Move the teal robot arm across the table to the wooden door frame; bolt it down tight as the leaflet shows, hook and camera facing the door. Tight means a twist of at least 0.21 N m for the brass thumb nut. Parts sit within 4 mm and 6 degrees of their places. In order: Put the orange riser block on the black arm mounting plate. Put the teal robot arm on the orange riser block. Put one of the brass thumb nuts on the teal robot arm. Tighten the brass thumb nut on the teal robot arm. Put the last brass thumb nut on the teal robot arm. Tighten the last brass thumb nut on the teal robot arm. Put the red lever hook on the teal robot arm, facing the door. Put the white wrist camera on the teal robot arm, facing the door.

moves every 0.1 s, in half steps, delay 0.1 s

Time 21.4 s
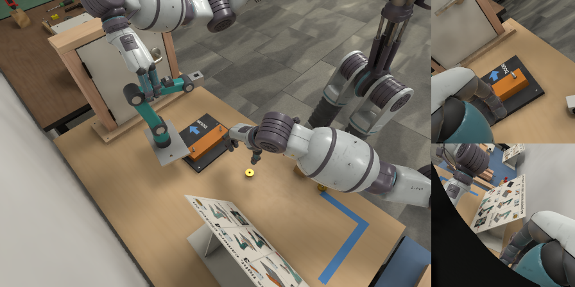C552 R444617398499600500552501415028t522534653i530582654m506583655e494609493 L511677379500600500568500426070t522487653i530397655m506397655e630647322

R537486517500444497500e469434519
R537488517500444497500e471436515
R538488516502442499500e475438510
R538490516502442499500e475436507
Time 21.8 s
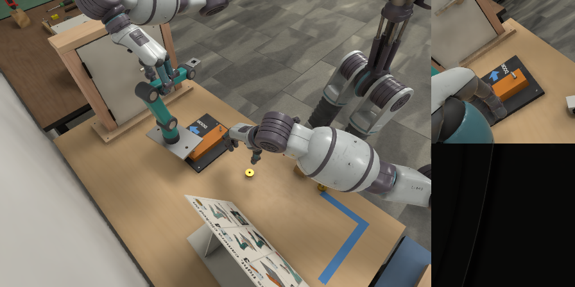C552 R451615402499600500581501441028t522534653i530582654m506583655e488597498 L511677379500600500568500426070t522487653i530397655m506397655e630647322

R540492514502442499500e478436505
R539494517502444499500e480438503
R540496514500444497500e482438499
R538500513503442498500e482438497
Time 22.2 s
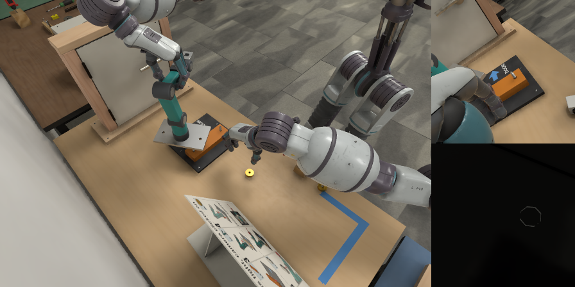C552 R459615405498600499598501478028t522534653i530582654m506583655e484585500 L511677379500600500568500426070t522487653i530397655m506397655e630647322

R537502514502442499500e482438494
R535502515502442499500e485438494
R535502515502444499500e488436494
R537504514502444499500e488434492
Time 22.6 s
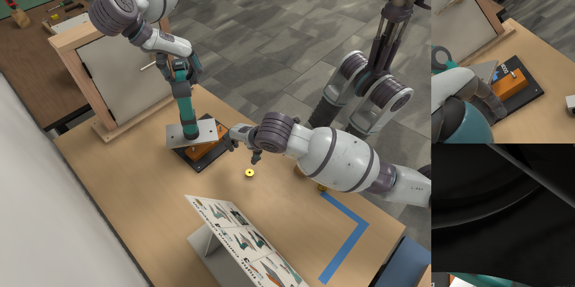C552 R465617407499600499599501513028t522534653i530582654m506583655e480573499 L511677379500600500568500426070t522487653i530397655m506397655e630647322

R538506516502444499500e491434492
R535506515500444500500e491434492
R528508513500454500500e495442491
R523516510502466499500e495458491
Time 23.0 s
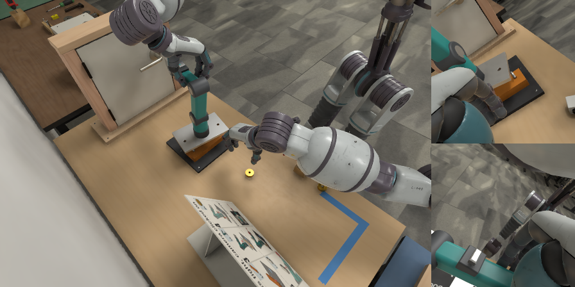C552 R473620410499600499583501555028t522534653i530582654m506582655e478560498 L511677379500600500568500426070t522487653i530397655m506397655e630647322

R512508506502482499500e497474492
Re499486496
hold
hold
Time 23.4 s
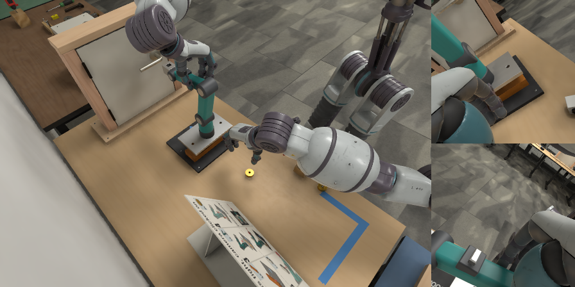C552 R476623412500600500573500568028t522534653i530582654m506582655e478555496 L511677379500600500568500426070t522487653i530397655m506397655e630647322

hold
hold
R503490500t503527491
hold
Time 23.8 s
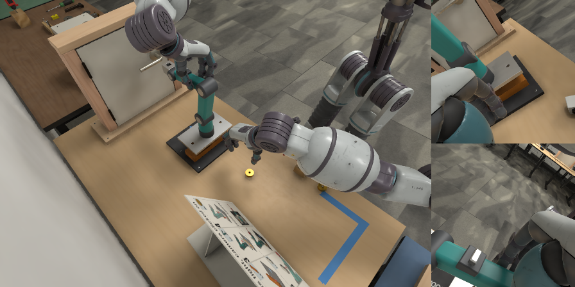C552 R476623412500600500574500568028t522534653i530582654m506582655e478555496 L511677379500600500568500426070t522487653i530397655m506397655e630647322

hold
hold
R503502500500498503500e499492498
R504514499e499488496
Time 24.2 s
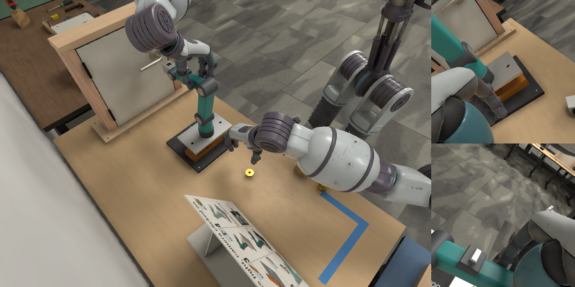C552 R476623412500600500574500568028t522534653i530582654m506582655e478555496 L511677379500600500568500426070t522487653i530397655m506397655e630647322

R504524499e499480493
R502526499e498474488
R502526499e498472488
R503524498e498486491
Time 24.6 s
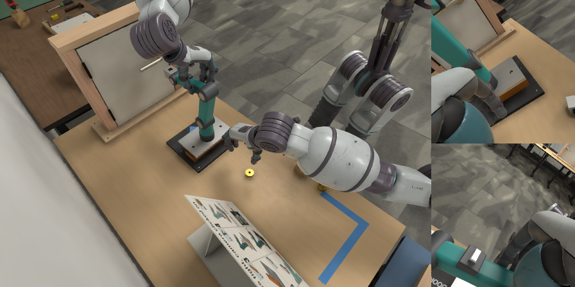C552 R476628411499600500573501568028t522534653i530582654m506582655e478552495 L511677379500600500568500426070t522487653i530397655m506397655e630647322

R502510499e499494496
Re500496500
hold
hold
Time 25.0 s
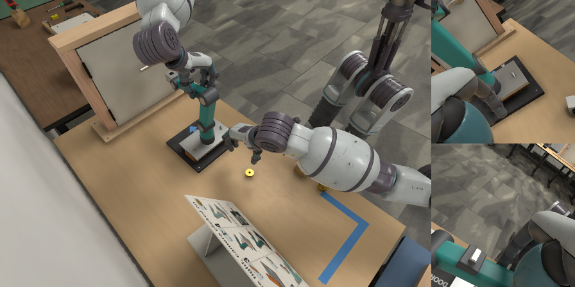C552 R477632411499600500573501568028t522534653i530582654m506582655e478550494 L511677379500600500568500426070t522487653i530397655m506397655e630647322

R502500499t502521494i499486496m500493497
Rt501507498i500495499m500497499
R503498500t500499500i500501500m500501500
hold
Ri500501500m500501500
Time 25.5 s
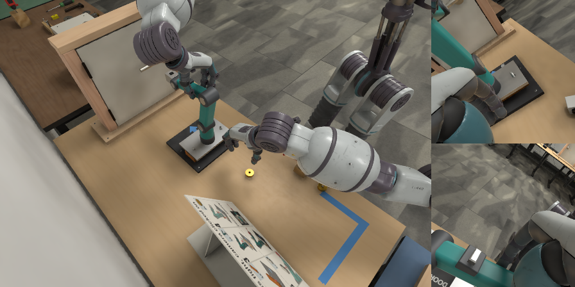C552 R477632411499600500573501568031t523531653i530583655m506583655e478550494 L512677379500600500568500426070t522487653i530397655m506397655e630647322

Rt499500500i500501500m500501500
Rt500498500i500503500m500503500
Rt499494500i500507500m500506500
Rt499492499i500507500m500507500
R497498500t499495500
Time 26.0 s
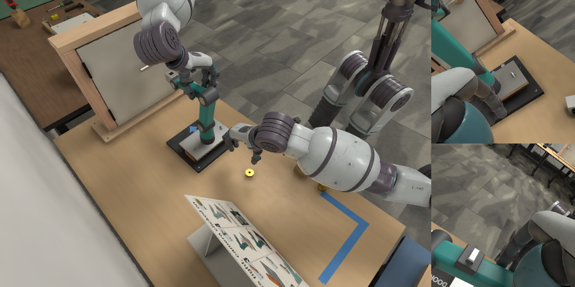C552 R477632411499600500573501568041t522527654i530588655m506588655e478550494 L512677379500600500568500426070t522487653i530397655m506397655e630647322

Rt499499500
hold
Ri499500500
hold
Lt500501500i500498500m500501499
Lt499506501i498492501m500514495
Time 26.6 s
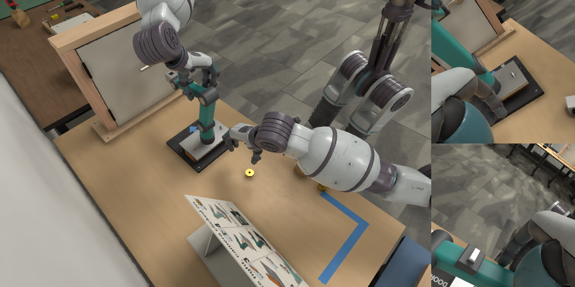C552 R477632411499600500573501568047t521525653i530591655m506591655e478550494 L512677379500600500568500426070t522487653i530397655m506397655e630647322

Lt499516501i495482501m501536476
Lt500518500i493482499m502543454
Lt501519498i494484497m502531451
Li497491497
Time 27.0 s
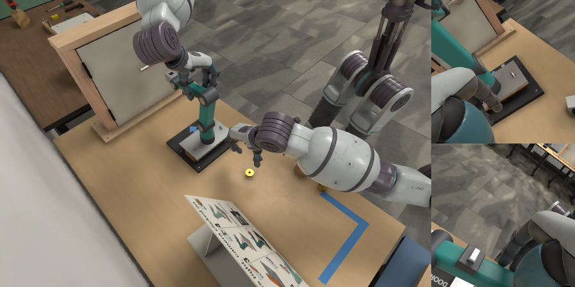C552 R477632411499600500573501568046t521525653i530591655m506591655e478550494 L512677379500600500568500426076t521504654i524378655m507439618e630647322

Lm501504488
Lm501501493
Li500499500
Lt500496501i500504501
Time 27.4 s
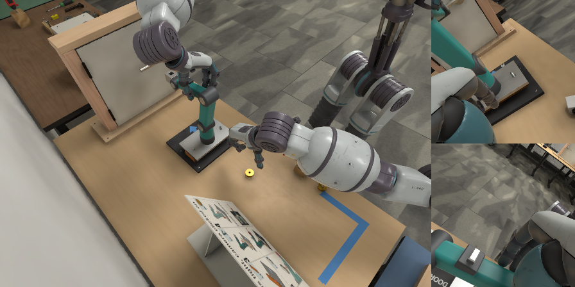C552 R477632411499600500573501568046t521525653i530591655m506591655e478550494 L512677379500600500568500426084t522513652i522371653m509446595e630647322

R500482500 L504514492505500496500t500492501i500512502
R501456502 L509534483512500493500t500490501i500514502
R501432502e501442504 L516550475518500488500t499490500i499513500
R501424502e503422500 L520558474520500487500t499490500i499511500
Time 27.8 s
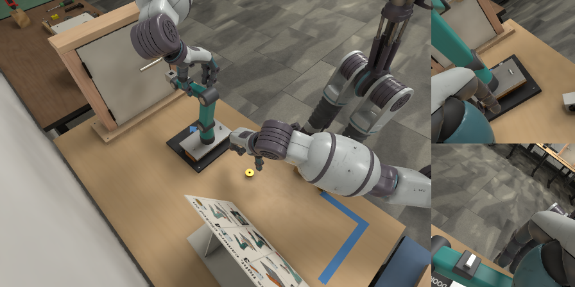C552 R477626411499600499573501568046t521525653i529591655m506591655e478548494 L513681377503600505568501426069t522504653i522384655m509446593e631647322

R499426498502500499500e503434498 L517552476518500488500t500489500i500511499
R499442498e503464498 L512542483514502489500t500489500i500510494
R499466498e502484499 L507526492508502494500t501490496i502510488
Re502492499 L500510497503500498500t501490489i503509484
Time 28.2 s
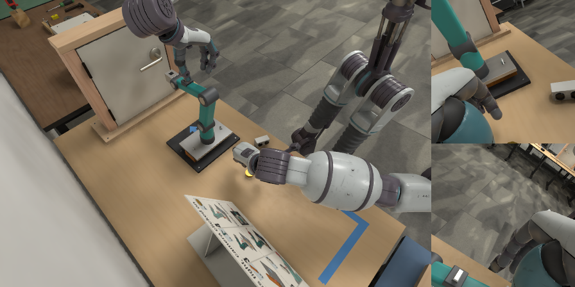C552 R477613411499600500573501568046t521525653i529591655m506592655e478536495 L517691373512598517567504426048t521491653i522399651m509446593e634647322

R501500502500500497500 Lt502490484i503508487
Lt501493487i501504493
Lt501495490i500502498
Lt500498497i500500499m500500499
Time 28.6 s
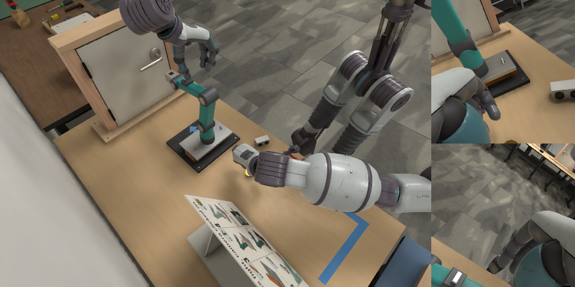C552 R477612411500600500573500568046t521525653i529591655m506591655e478536495 L516691373512598517568505426031t524478637i525409635m509446593e634647322

L500504500t500496498i500503499m500500498
L500526500t500501500i500501500m499500500
L500552500t500499499
L502564499t500498499i500502499m500500499
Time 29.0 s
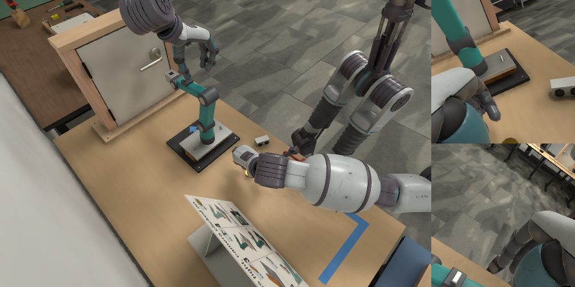C552 R477612411500600500573500568046t521525653i529591655m506591655e478536494 L516695373512598517567504426028t524476635i525410635m508446593e635647322

L502558499t500500499i500499500m501500500
L502536499t501499499i500499500
Lm500500501
hold
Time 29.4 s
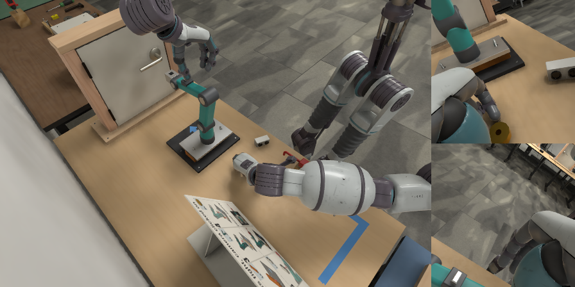C552 R477612411500600500573500568046t521525653i529591655m506591655e478536494 L517705373513598517567504426027t524475633i525410635m509446593e635649325

hold
L500502500t500499500i500501500
L500504500t500495500i501505500
hold
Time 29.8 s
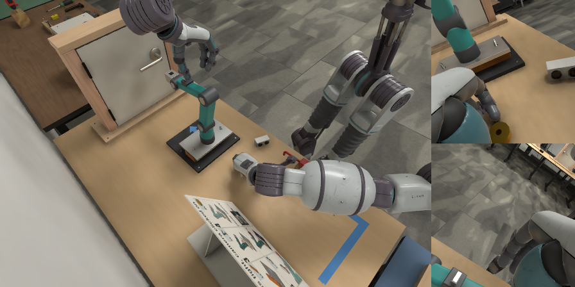C552 R477612411500600500573500568046t521525653i529591655m506591655e478536495 L517705373512598517568504426026t524474633i525410635m509446593e635649325

Li501505500
L500500500t499498500i500505500
Li500505500
Lt500498500i500505500
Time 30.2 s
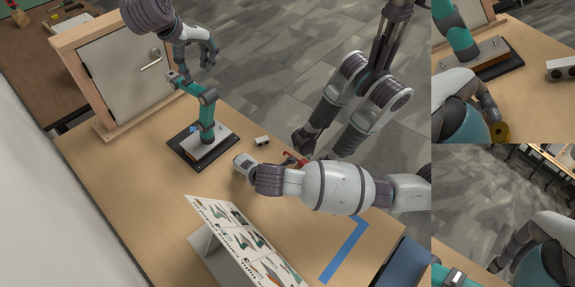C552 R477612411500600500573500568046t521525653i529591655m506591655e478536494 L517705373512598517568504426018t524469633i526416635m509446593e635649325

Lt500497500i500499500
Lt501500500i500501500
Lt501498499i501504499m500500498
L500498500t500495498i501508497m500501496
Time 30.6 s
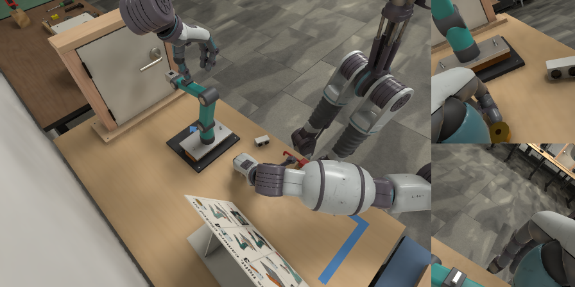C552 R477612411500600500573500568046t521525653i529591655m506591655e478536494 L517705373512598517568504426016t524468633i526418635m509446593e635649325

L500492500t500494498
L501472502t500492498i501508498m500500496
L501452502i501507498m500500496
L500444500i501508498m500500496
